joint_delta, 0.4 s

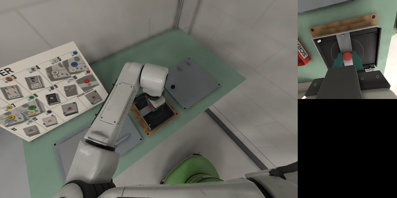R joints -71 67 105 120 -63 -90 38, 650 29 47, 0 0 -100, -100 1 0, 30. Torso joints 511. Base. Head -34 64. Camera 493 160 542, 36 -25 -90, -57 -82 0

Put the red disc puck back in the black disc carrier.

R498501500501500500501512 B500500500
